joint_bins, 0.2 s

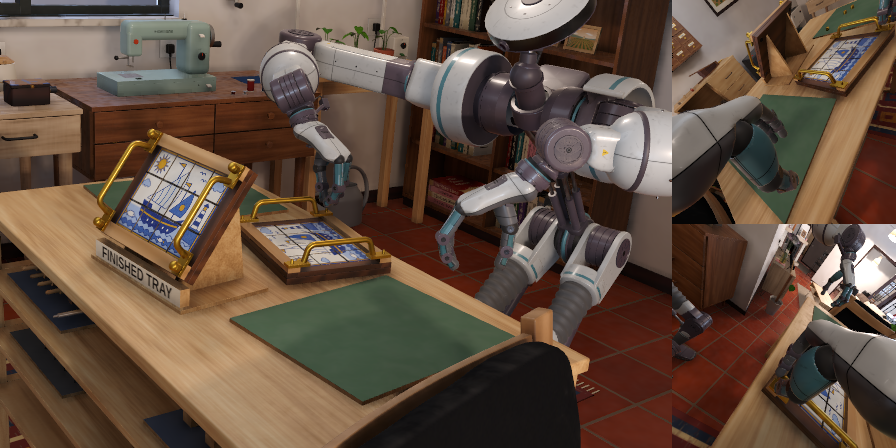R joints -33 103 70 126 121 -57 -46, 540 -235 79, 0 4 -100, 7 100 4, 6, tips 22 40 154, 30 65 154, 5 67 154. L joints 145 71 -103 118 96 -54 3, 679 257 121, 0 0 -100, -71 70 0, 66, tips 21 -15 153, 30 -101 155, 5 -101 154. Torso joints 287. Base. Camera 1997 1104 693, -70 -63 -32, -69 72 8

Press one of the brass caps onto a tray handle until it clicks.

128 125 128 130 126 130 126 0 128 128 128 128 128 128 128 128 128 128 128 128 128 128 128 128 141 128 128 128 128 128 128 128 128 128 128 128 128 128
